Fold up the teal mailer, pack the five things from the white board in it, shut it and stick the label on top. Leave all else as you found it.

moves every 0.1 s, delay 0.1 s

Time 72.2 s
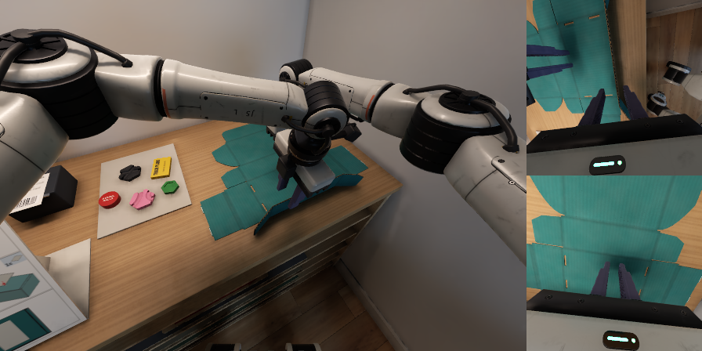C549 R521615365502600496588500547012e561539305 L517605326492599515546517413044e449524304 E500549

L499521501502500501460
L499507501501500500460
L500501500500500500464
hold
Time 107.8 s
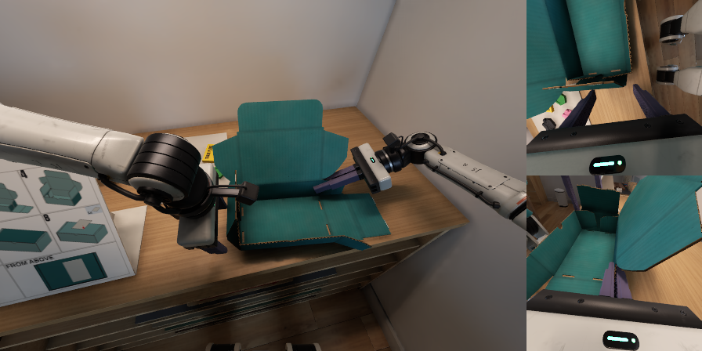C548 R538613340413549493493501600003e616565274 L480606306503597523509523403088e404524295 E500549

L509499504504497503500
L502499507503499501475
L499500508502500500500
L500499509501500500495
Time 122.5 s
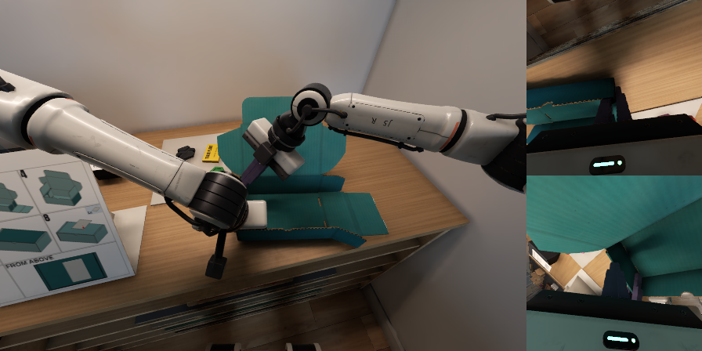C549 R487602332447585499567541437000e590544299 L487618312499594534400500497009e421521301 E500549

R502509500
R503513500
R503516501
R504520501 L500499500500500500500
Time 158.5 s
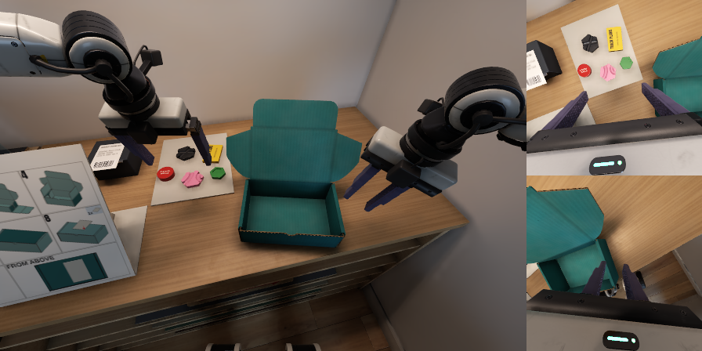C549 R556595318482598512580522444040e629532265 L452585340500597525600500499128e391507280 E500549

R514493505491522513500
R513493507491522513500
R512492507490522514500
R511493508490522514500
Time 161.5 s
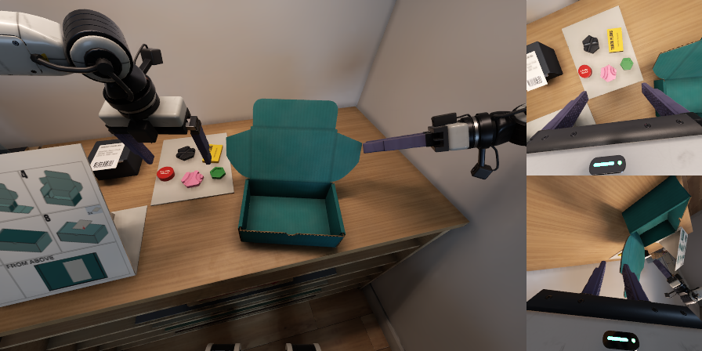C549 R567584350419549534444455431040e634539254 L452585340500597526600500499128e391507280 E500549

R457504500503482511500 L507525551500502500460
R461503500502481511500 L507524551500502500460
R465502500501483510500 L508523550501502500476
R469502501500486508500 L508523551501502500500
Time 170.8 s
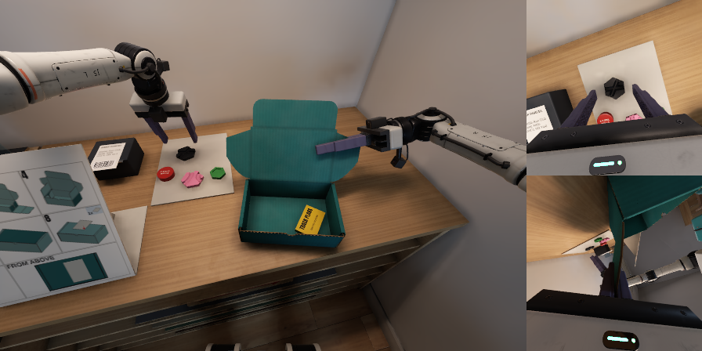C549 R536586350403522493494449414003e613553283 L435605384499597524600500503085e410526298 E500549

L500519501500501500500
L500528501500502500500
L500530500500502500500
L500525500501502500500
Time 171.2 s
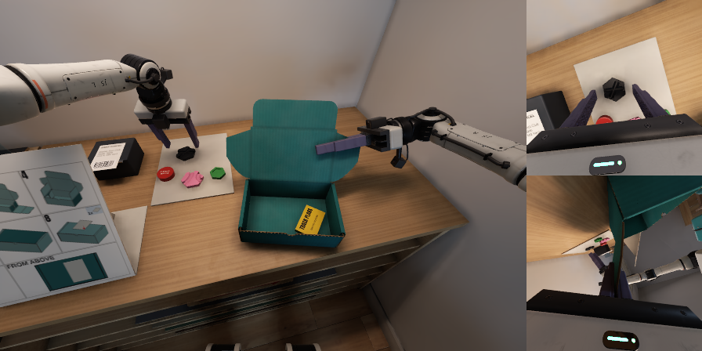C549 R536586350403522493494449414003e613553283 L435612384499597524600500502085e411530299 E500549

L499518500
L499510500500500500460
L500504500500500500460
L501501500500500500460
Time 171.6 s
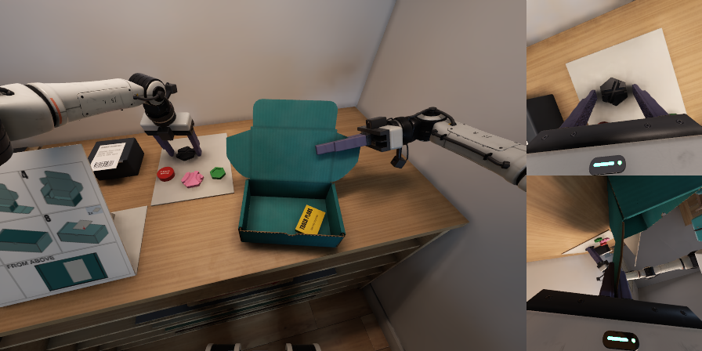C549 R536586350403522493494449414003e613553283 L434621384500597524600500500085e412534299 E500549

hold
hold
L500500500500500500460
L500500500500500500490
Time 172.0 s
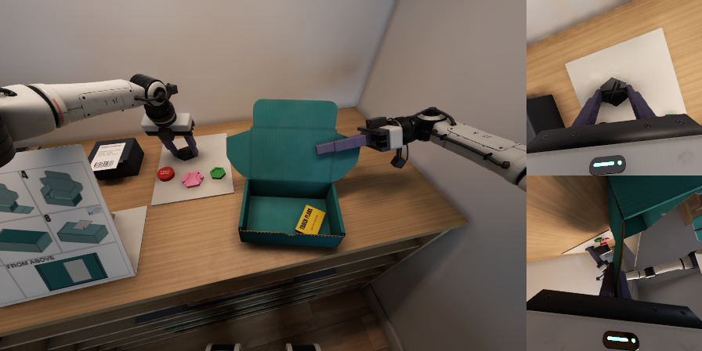C549 R536586350403522493494449414003e613553283 L435621384500597524600500500059e412535300 E500549

L500500500500500500490
L500488500500500500490
L500464500
L502446497
L508443489499499500500
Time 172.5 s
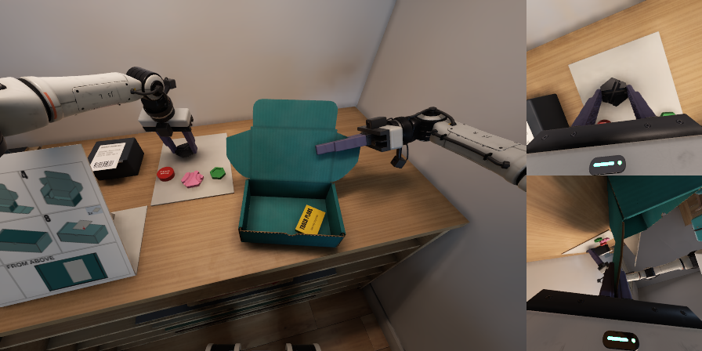C549 R536586350403522493494449414003e613553283 L435614384500597525600500500059e411531299 E500549

L516456478499497500500e489469489
L526477464499496500500e487472487
L533493454499495500500
L535500451499494500500
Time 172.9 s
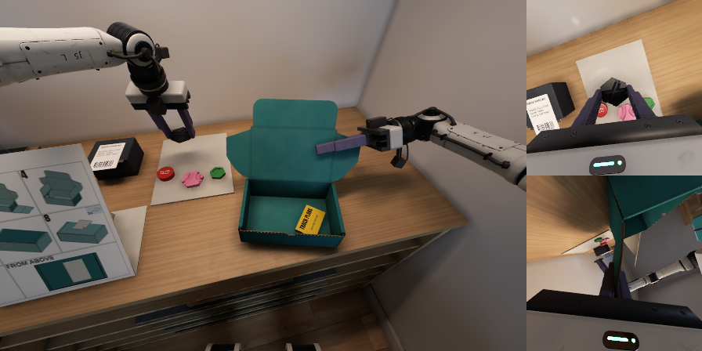C549 R536586350403522493494449414003e613553283 L441595375499597525600500504059e405517294 E500549

L536502450499494499500
L537503450499494499500
L536502451499494500500
L537502451499495500500e513486502
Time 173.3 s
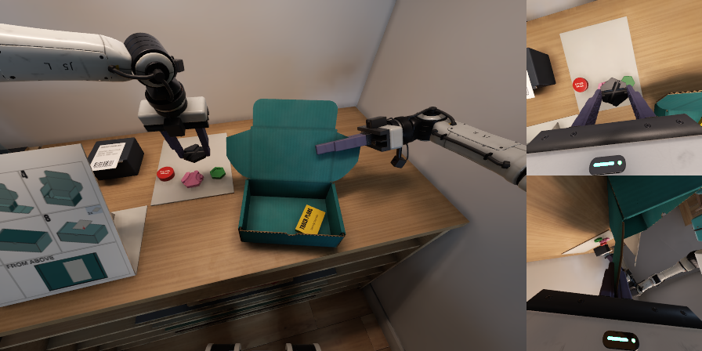C549 R536586350403522493494449414003e613553283 L457595354497597525599500513059e403511291 E500549

L541502454499495500500e521486506
L546502461499493500500e532489511
L551503472499492499500e543493515
L557503484499492499500
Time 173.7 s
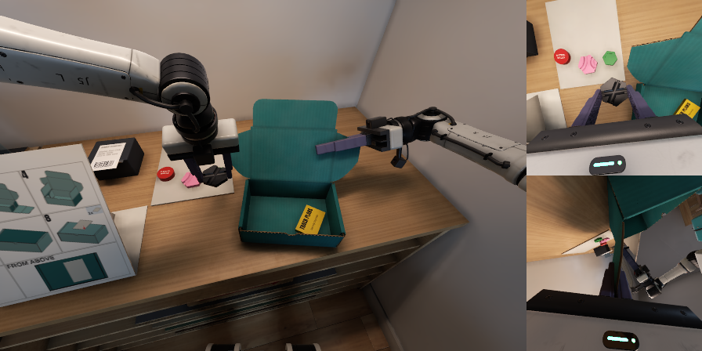C548 R536586350403522493494449414003e613553283 L475596334494597524598501522059e412505293 E500549

L560502493499492499500
L560502497500492500500
L560502499501492499500
L560502500501492499500
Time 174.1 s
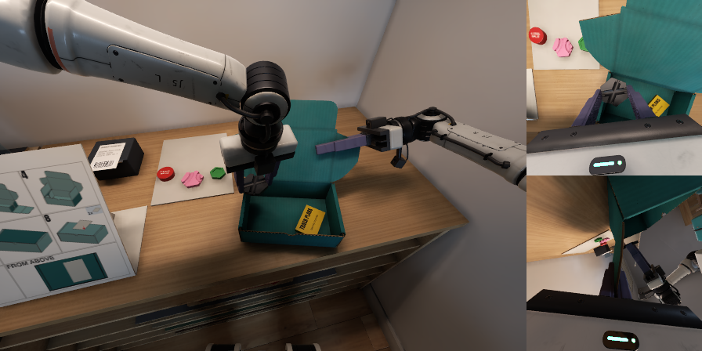C549 R536586350403522493494449414003e613553283 L500597330491597522594501534059e437506299 E500549

L549501500501493499500
L525501500
hold
hold
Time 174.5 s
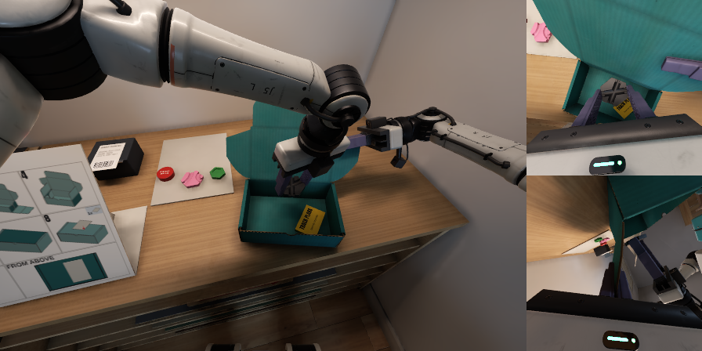C549 R536586350403522493494449414003e613553283 L519597329489597522590501543059e456510299 E500549

hold
L500500500
L500502500
L498518500
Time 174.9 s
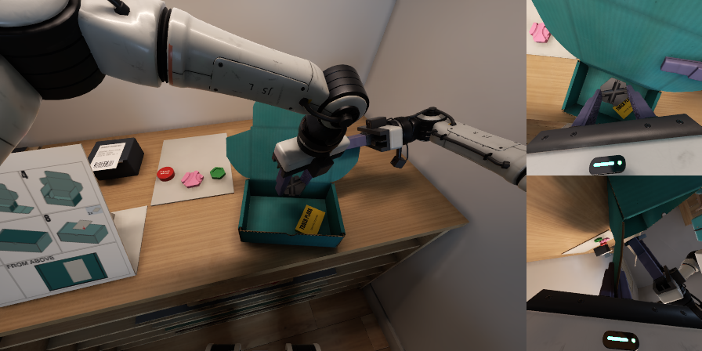C549 R536586350403522493494449414003e613553283 L519598329490597522590500543059e456510300 E500549

L497537501
L497547501500499500500
L497545500
L498534500
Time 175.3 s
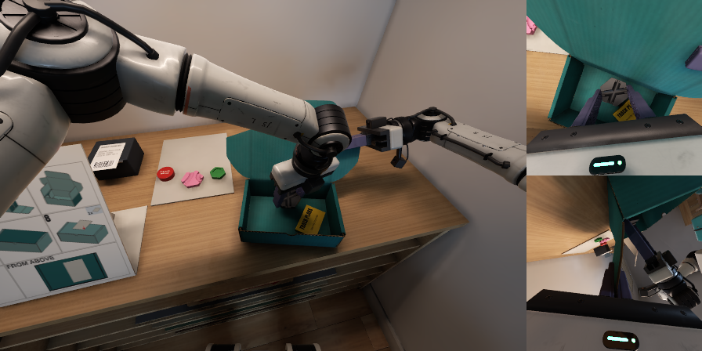C549 R536586350403522493494449414003e613553283 L518613329489597522590500544059e458517301 E500549

L499521500500500500514
L500509500500500500510
L500503500
hold
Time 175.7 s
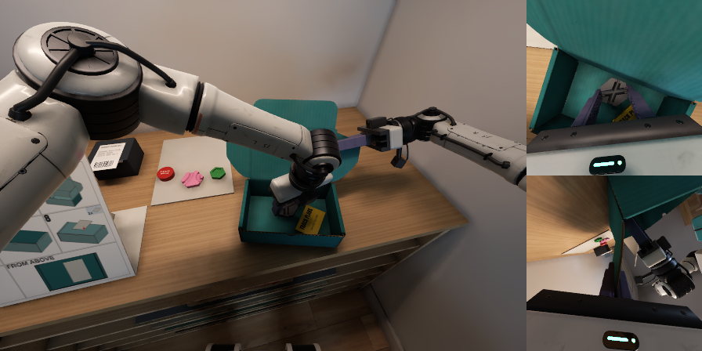C549 R536586350403522493494449414003e613553283 L518621329489597522590500544059e459523302 E500549

hold
hold
L499496500
L499475500e496481497
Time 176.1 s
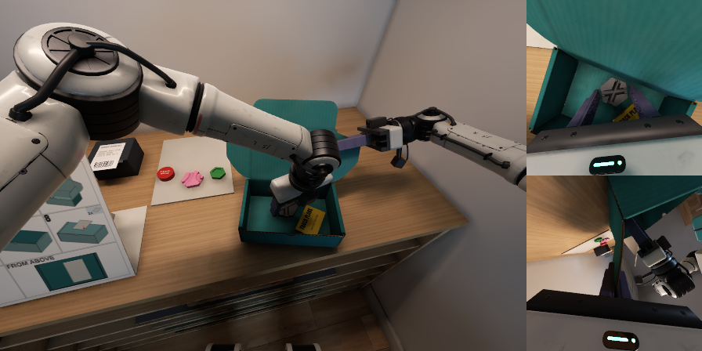C549 R536586350403522493494449414003e613553283 L518622329489597522590500544069e459523302 E500549

L499452500
L489444500499503500500
L475451500499507500500
L458470500499511500500
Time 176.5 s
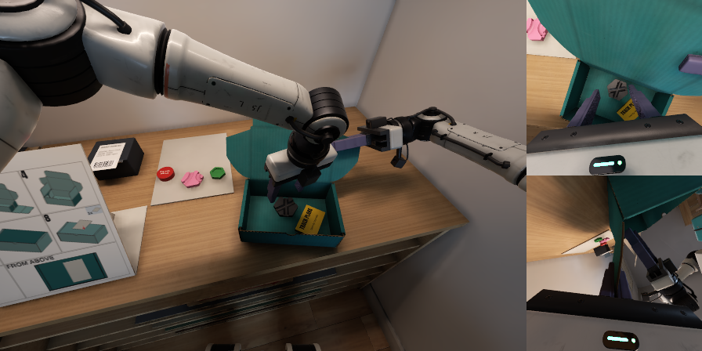C548 R536586350403522493494449414003e613553283 L514602330490597522591500541069e454512301 E500549

L445488499498514500515
L439498500497516500500
L438500501497516500500
L439501505498516501500
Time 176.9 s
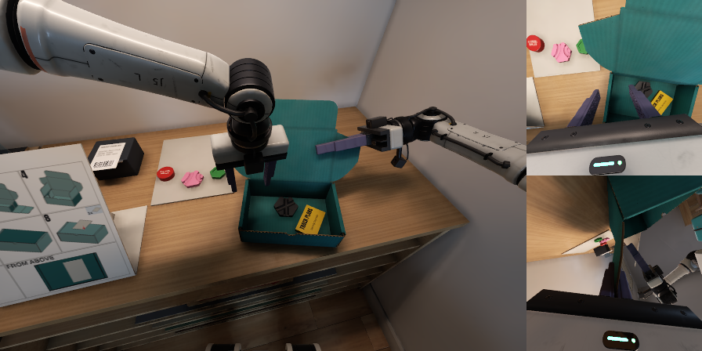C549 R536586350403522493494449414003e613553283 L491596330496598521598500520070e429505298 E500549

L441500513498516501500
L445500524498514501500e456508481
L449500533498513501500
L453499539499513501500
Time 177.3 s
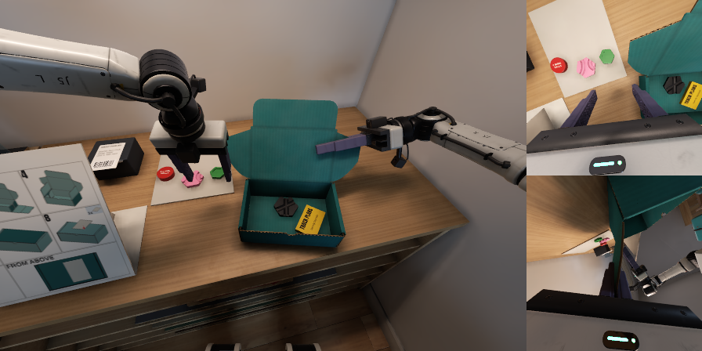C549 R536586350403522493494449414003e613553283 L466596337501598519600500497084e404508290 E500549

L456502540499512500500
L465516533499510500500
L476531523500507501500
L488526512
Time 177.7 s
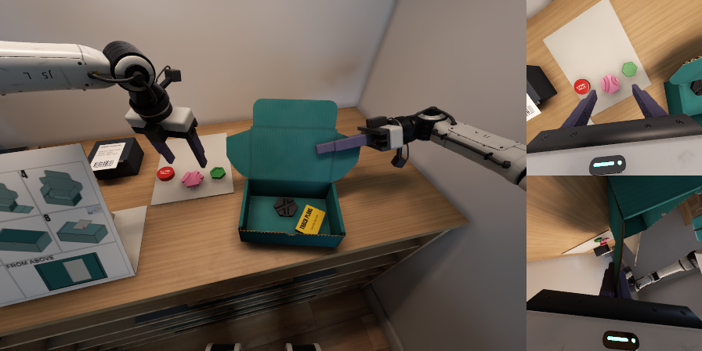C549 R536586350403522493494449414003e613553283 L449601353504599517598499481084e396515288 E500549

L497510504
hold
L501500500500500500500
hold
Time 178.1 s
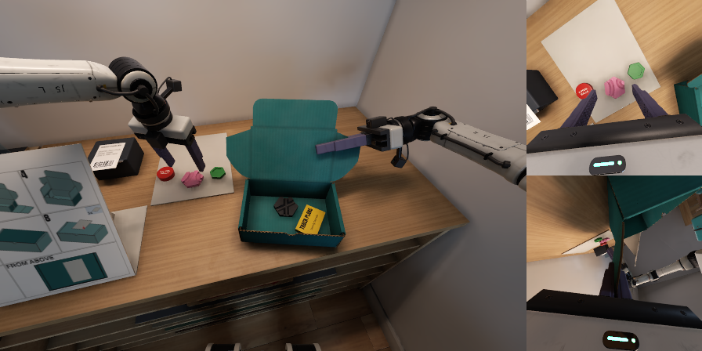C548 R536586350403522493494449414003e613553283 L447605355503598517598500479084e396519289 E500549

hold
L500513500500502500500
L500527500500505500500
L499531500500505500500e502512504
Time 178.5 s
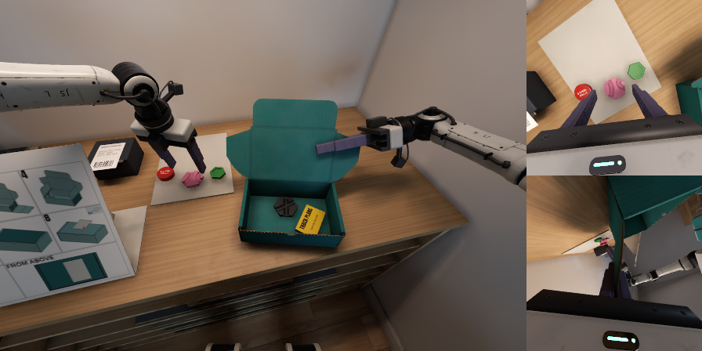C548 R536586350403522493494449414003e613553283 L447609355504599517597500477084e396520289 E500549

L499527500500504500500e503509504
L500520500
L501513500501501500460
L500506500501500500460
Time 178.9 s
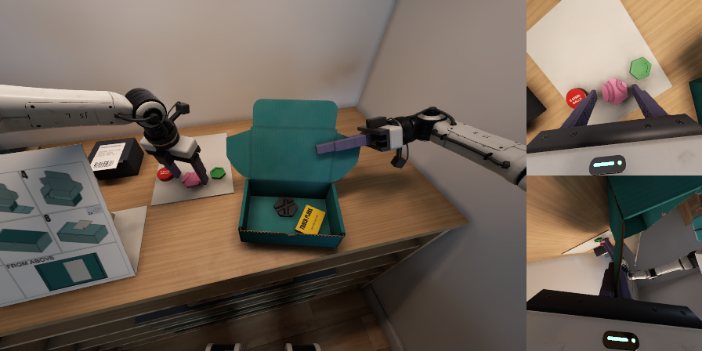C549 R536586350403522493494449414003e613553283 L447620355505599516596500472084e398525291 E500549

L500502500500500500460
L500500500
L500499500500500500460
L500499500500500500460
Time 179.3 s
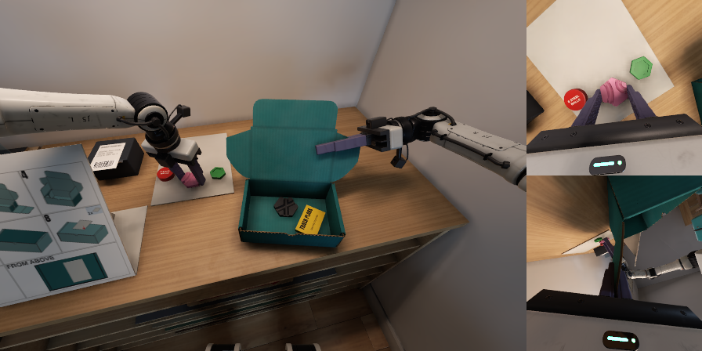C549 R536586350403522493494449414003e613553283 L447621355505599517596500472059e398526291 E500549

L500496500500500500490
L500474500500500500490
L501450499500500500490
L507443493500499500500
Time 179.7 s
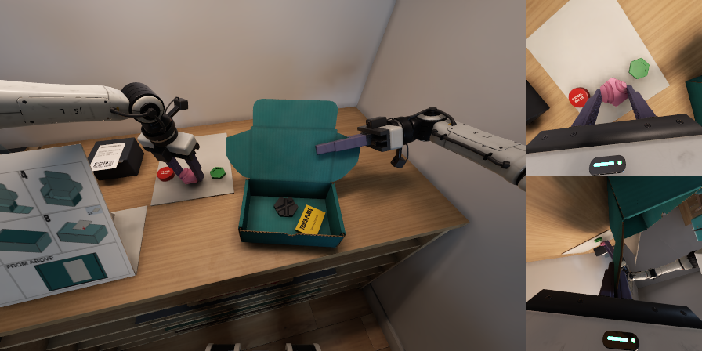C549 R536586350403522493494449414003e613553282 L447613355505598517596500472059e397524290 E500549

L515450485
L528469474499497500500
L539489464500495500500e510483501
L544500459500495500500e515485505
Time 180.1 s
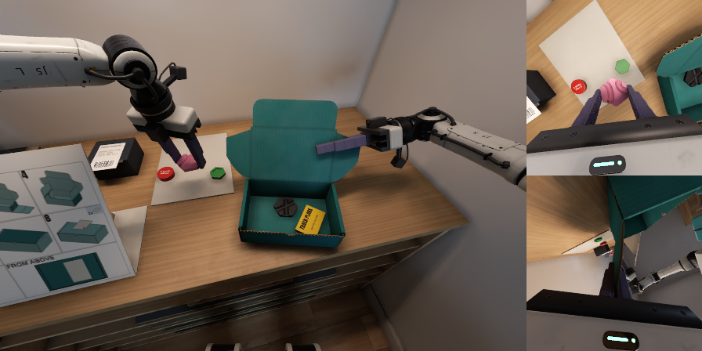C549 R536586350403522493494449414003e613553283 L456595346504598517597500476059e396514287 E500549

L545502459499496500500e520488509
L548502463499495499500e528490513
L551503468499495499500e536491516
L554503472499495500500
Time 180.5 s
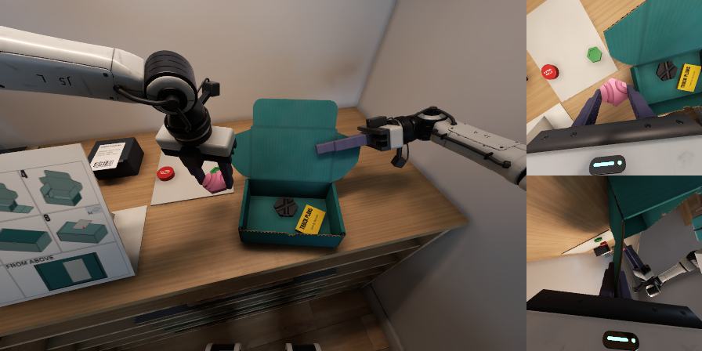C549 R536585350403522493494449414003e613553283 L476596329503598518599500483059e405508291 E500549

L556503475500494500500
L557502477500494499500
L552502479500495499500
L532502487500497499500
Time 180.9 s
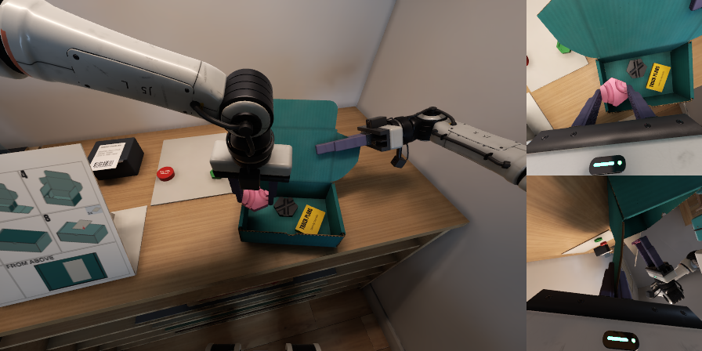C549 R536586350403522493494449414003e613553283 L501597318501598518600501492059e427505298 E500549

L511501496
hold
hold
hold
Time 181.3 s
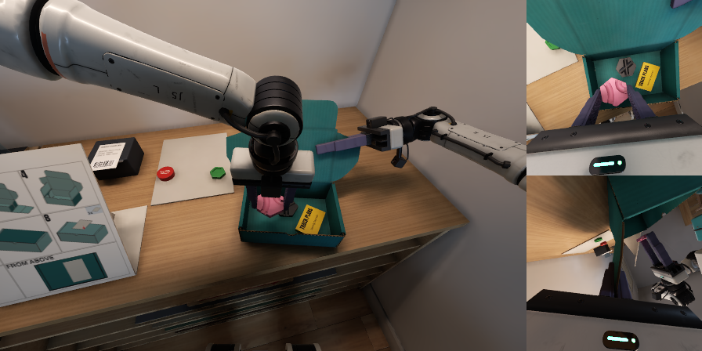C549 R536586350403522493494449414003e613553283 L506598316501598518600500493059e435506299 E500549

hold
hold
L499499501
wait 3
L500520500
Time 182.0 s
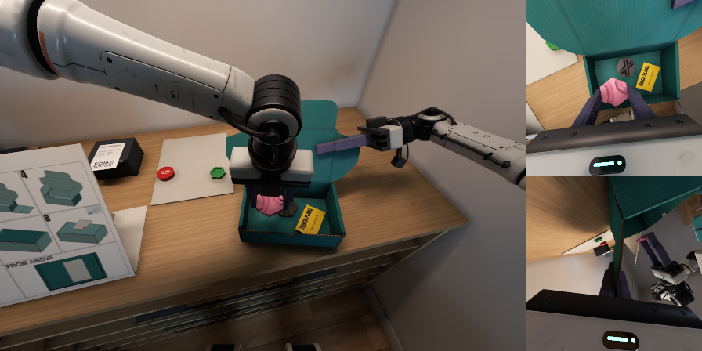C549 R536586350403522493494449414003e613553283 L506597316501598518600500493059e434505299 E500549

L500541499e509517507
L500548499
L500544499
L499533499
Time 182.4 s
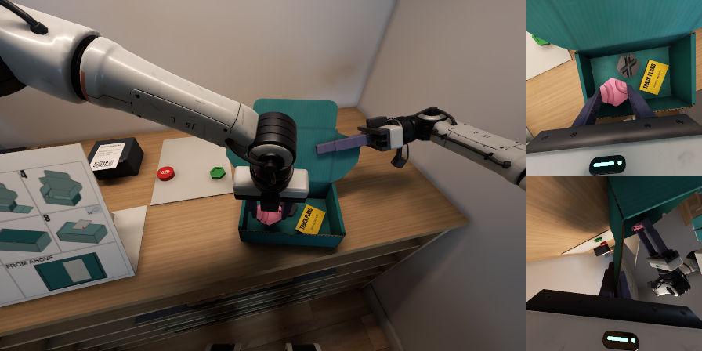C549 R536586350403522493494449414003e613553283 L506611316501598517600501493059e438512302 E500549

L500520500500500500514
L500508500500500500510
hold
hold
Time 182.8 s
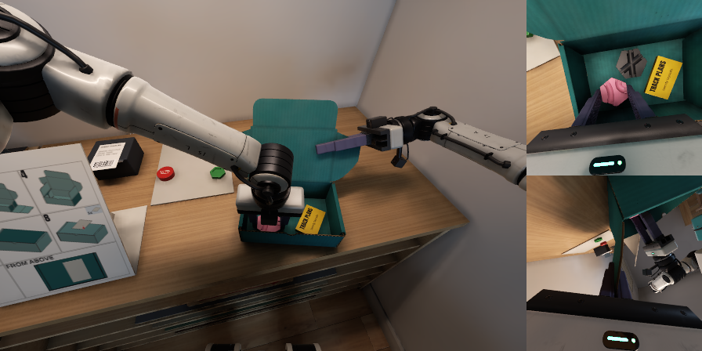C549 R536585350403522493494449414003e613553283 L506621316501598517600501493059e440518303 E500549

hold
hold
L500496500
L500474500
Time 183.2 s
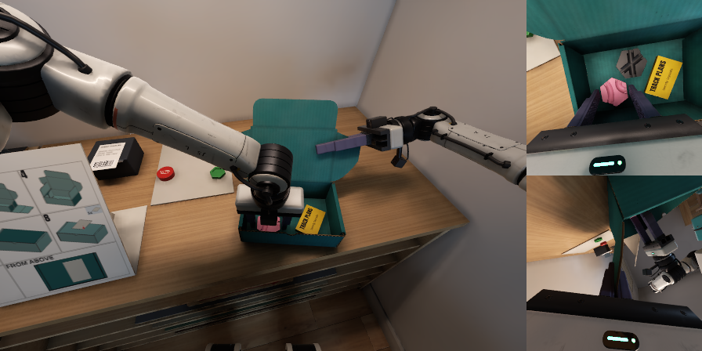C549 R536585350403522493494449414003e613553283 L505621316501598518600500493069e440518303 E500549

L498451501
L490445505
L478453512e471475488
L463472520499500500500e462487488
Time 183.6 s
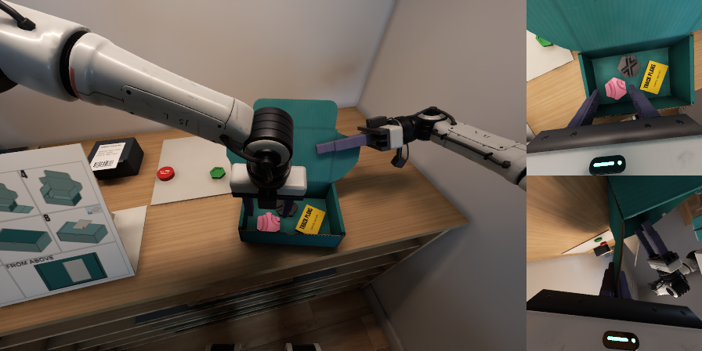C548 R536585350403522493494449414003e613553283 L504604317501598518600500493069e434509300 E500549

L452489526498500500508e456499489
L447498529
L446499530499499501500
L446500529499499501500
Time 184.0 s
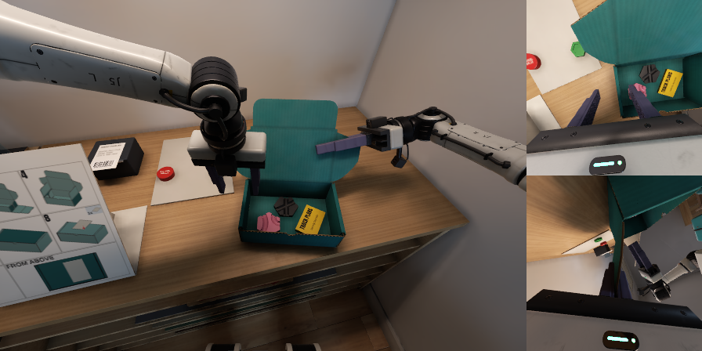C549 R536586350403522493494449414003e613553283 L485597328502599516600499493069e415507295 E500549

L446500529
L446500529499500501500
L447500529
L447499529e481507489
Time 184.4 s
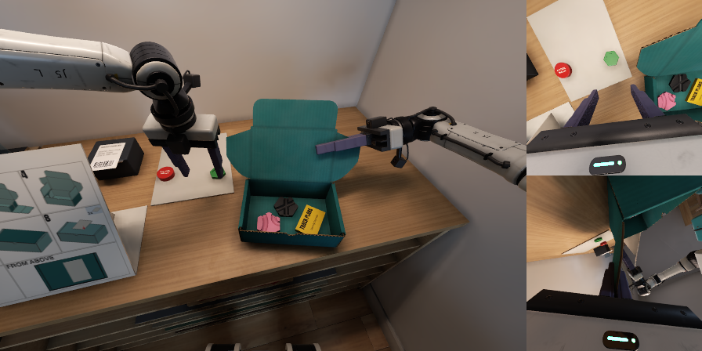C549 R536586350403522493494449414003e613553283 L461596341501599514600500494077e400511289 E500549

L447499529499500500500e485507491
L447499529e489508494
L449503528e493508497
L460518522500500501500e497512501
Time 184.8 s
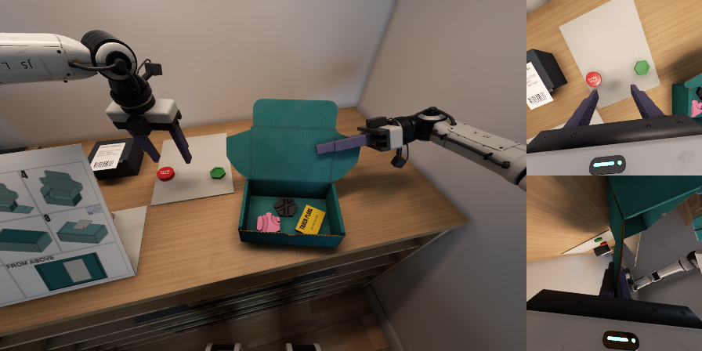C549 R536586350403522493494449414003e613553283 L438596353502599512600499494077e393515285 E500549

L473531515e499518504
L487525507
L496508502
hold
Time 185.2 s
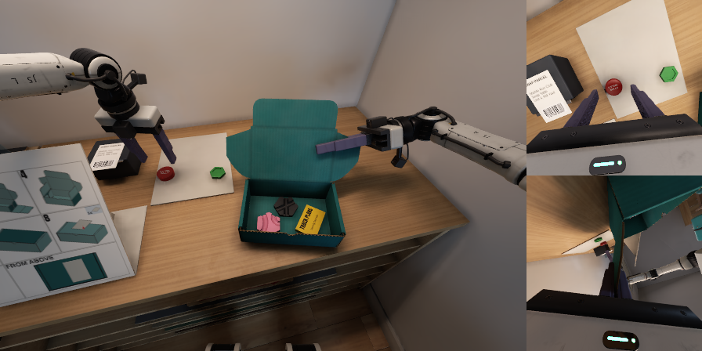C549 R536585350403522493494449414003e613553282 L425605360501599512600500493077e392521286 E500549

hold
hold
hold
L500514500
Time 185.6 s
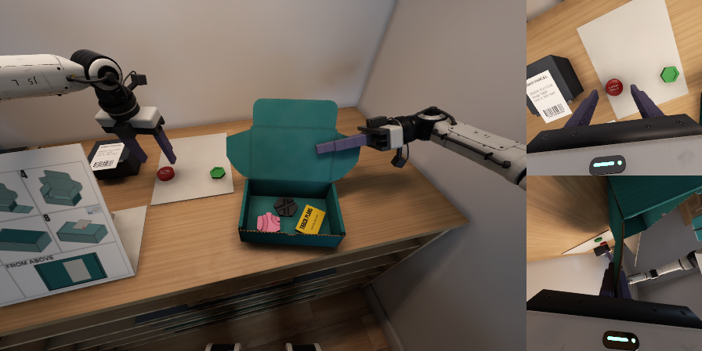C549 R536585350403522493494449414003e613553283 L425605360501599512600500494077e392521286 E500549

L500527500
L499531499
L499527499
L500521499
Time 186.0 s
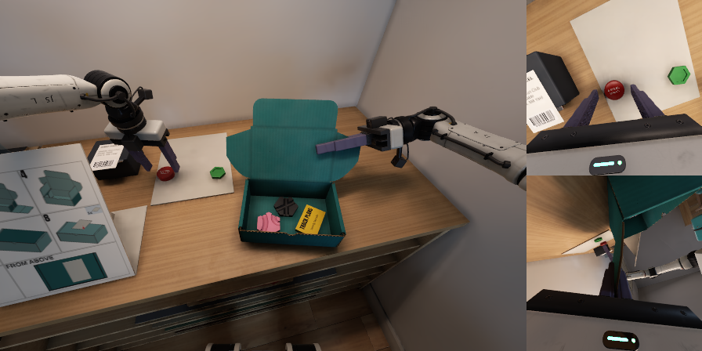C549 R536585350403522493494449414003e613553283 L424616360501599512600500494077e393525287 E500549

L500514500500500500460
L500506500500500500460
L500501500500500500460
hold
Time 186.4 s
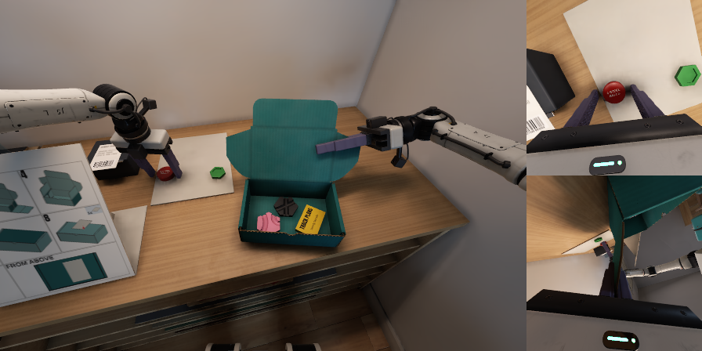C549 R536585350403522493494449414003e613553283 L424621360501599512600500494077e393528288 E500549

hold
L500500500500500500460
L500496500500500500490
L500474500500500500490
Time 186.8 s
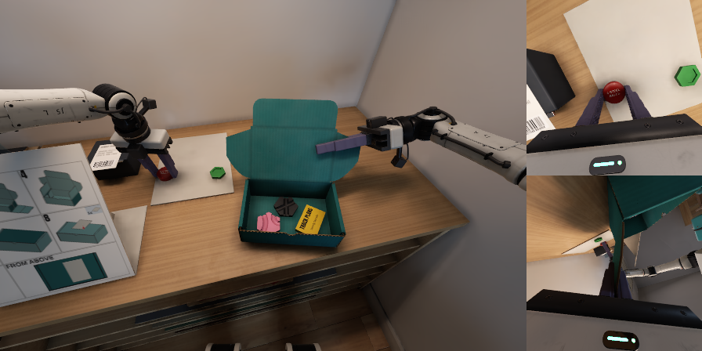C549 R536585350403522493494449414003e613553283 L424621360501599512600500494050e393528288 E500549

L502451499500500500490
L508443495e497473492
L516449489500501500500e499474493
L532468480500503500500e501480495
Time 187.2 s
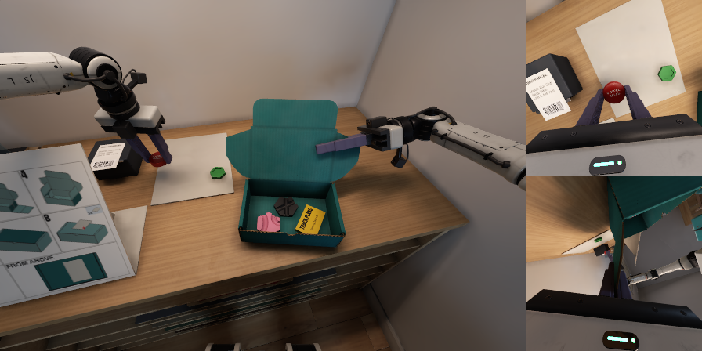C549 R536586350403522493494449414003e613553283 L427601359501599513600500494050e392520286 E500549

L545488471499505500500e504487499
L550498467499505500500e507491503
L551501467499505500500e510491505
L551501467499505499500
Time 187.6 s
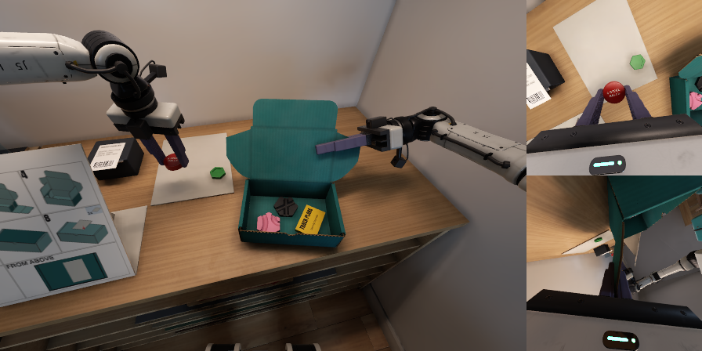C549 R536586350403522493494449414003e613553283 L446595346501599513599501487050e393513285 E500549

L552502467499505499500
L553502469500505499500
L554502473500505499500
L556501478499506500500e537493518
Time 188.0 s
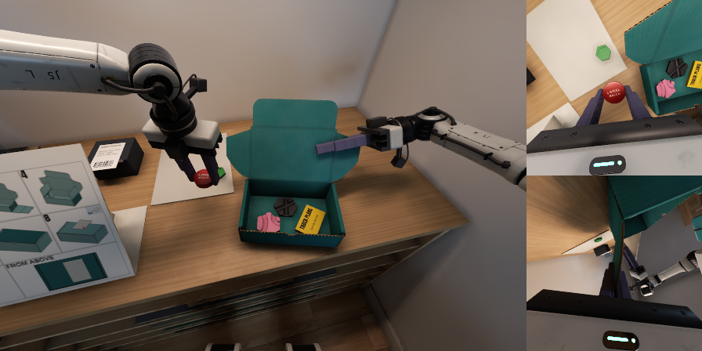C549 R536586350403522493494449414003e613553283 L469596332502599513598501479050e401510289 E500549

L558501482499506500500e544494519
L560501487500506499500e547497517
L559502489500505499500
L560501490500505499500
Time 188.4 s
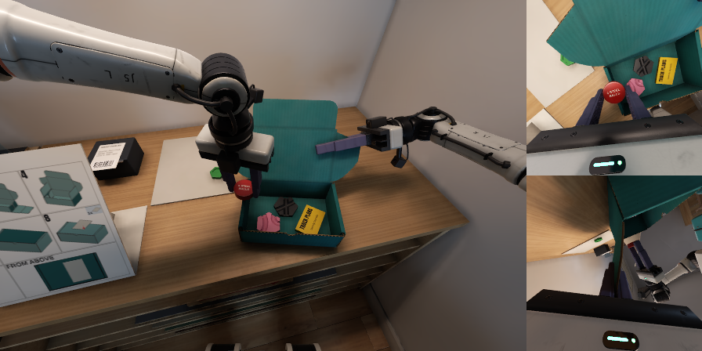C549 R536586350403522493494449414003e613553283 L494597325503599511596501471050e420508297 E500549

L560501491500506499500
L560502491501506499500
L557504491501506499500
L544516493501504499500
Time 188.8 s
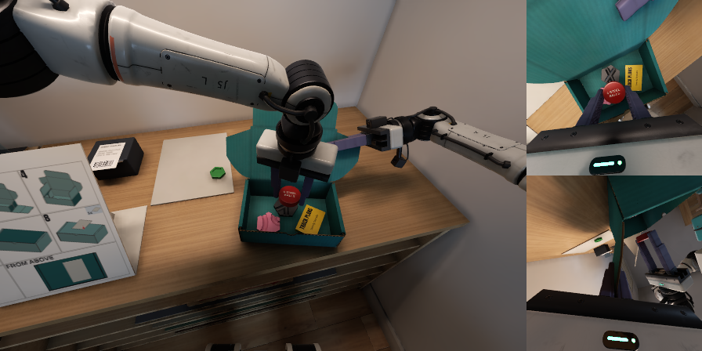C549 R536586350403522493494449414003e613553283 L521598320504599511593501463050e444510301 E500549

L529529496500503499500
L514539499
L504539500
L499524501
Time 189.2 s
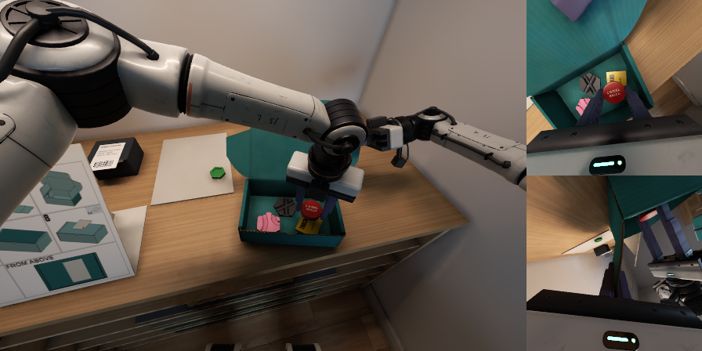C549 R536586350403522493494449414003e613553283 L532611318504599510591500460050e458518302 E500549

L499508501
hold
hold
hold
L499502500
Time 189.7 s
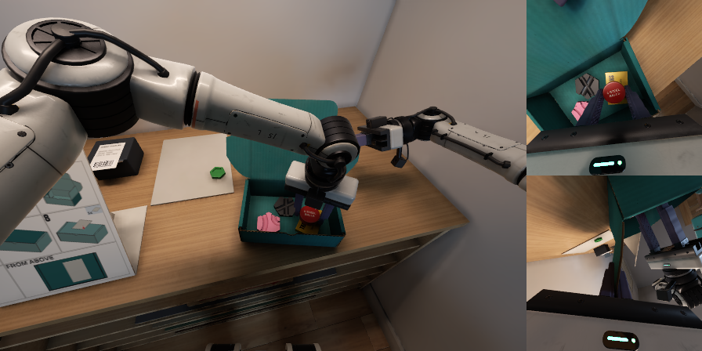C549 R536586350403522493494449414003e613553283 L532615318505599511591500460050e458522302 E500549

L500504500
L500505500
L500505500
L500505500
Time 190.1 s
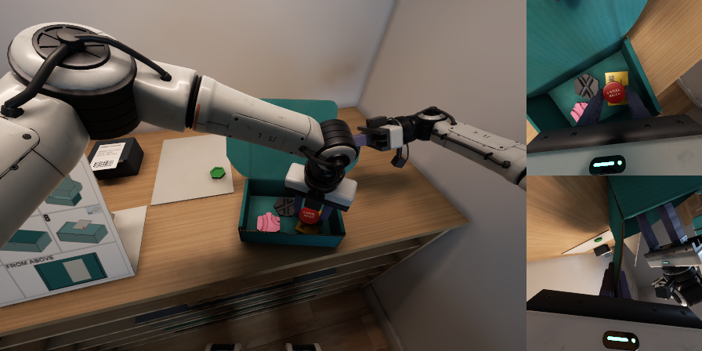C549 R536586350403522493494449414003e613553283 L531617318505599511591500460050e459522302 E500549

L500505500
L500505500
L500505500
L500500500
